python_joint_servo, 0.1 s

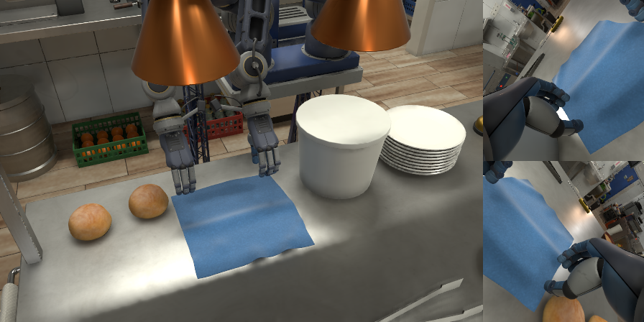R joints 63 43 27 107 51 11 -97, 647 -441 74, 0 0 -100, 100 1 0, 35, tips 12 16 104, 17 63 105, 3 63 105, -11 64 102. L joints -65 49 -23 94 -36 20 85, 650 -270 72, 0 -1 -100, -100 -1 0, 36, tips 13 -15 105, 18 -63 105, 4 -63 105, -10 -64 103. Torso joints 599. Camera 1358 -541 677, -75 24 -61, 33 95 -3
right.servo_j([1.101, 0.755, 0.465, 1.865, 0.895, 0.191, -1.685])
right.gripper.move(0.035)
right.move_thumb(0.012, 0.016, 0.104)
right.move_index(0.017, 0.063, 0.105)
right.move_middle(0.003, 0.063, 0.105)
right.move_ring(-0.011, 0.064, 0.102)
left.servo_j([-1.132, 0.849, -0.409, 1.636, -0.626, 0.346, 1.489])
left.gripper.move(0.036)
left.move_thumb(0.013, -0.015, 0.105)
left.move_index(0.018, -0.063, 0.105)
left.move_middle(0.004, -0.063, 0.105)
left.move_ring(-0.010, -0.064, 0.103)
torso.move(0.599)

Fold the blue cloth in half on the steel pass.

right.servo_j([0.944, 0.682, 0.295, 1.770, 0.840, 0.333, -1.518])
right.move_thumb(0.013, 0.015, 0.104)
right.move_index(0.017, 0.064, 0.105)
left.servo_j([-1.049, 0.789, -0.338, 1.572, -0.606, 0.443, 1.376])
left.move_thumb(0.013, -0.014, 0.105)
left.move_index(0.018, -0.064, 0.105)
left.move_middle(0.004, -0.064, 0.105)
left.move_ring(-0.010, -0.065, 0.102)
